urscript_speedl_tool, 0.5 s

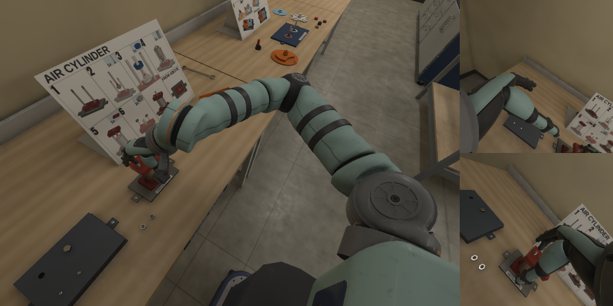R -161 434 254, -7 100 -6, -93 -4 35, 68, tips 13 -4 105, 17 84 105, 3 68 102. L -264 243 0, -7 43 90, 94 -28 20, 81, tips 13 10 103, 18 -89 104, 3 -89 105. Base. Camera 596, 8 81 58, 100 -10 0

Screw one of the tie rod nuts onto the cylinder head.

speedl(in_tool([0.000, 0.000, 0.000, 0.00, 0.00, 0.00]), a=5) # right
rq_move(63) # right
set_thumb([0.001, -0.007, -0.001]) # right
set_index([-0.004, 0.006, -0.001]) # right
set_middle([0.002, -0.033, -0.057]) # right
speedl(in_tool([0.000, 0.000, 0.000, 0.00, 0.00, 0.00]), a=5) # left
rq_move(0) # left
set_thumb([0.000, 0.000, 0.000]) # left
set_index([0.000, 0.000, 0.000]) # left
set_middle([0.000, 0.000, 0.000]) # left
set_base([0.000, 0.000, 0.000])
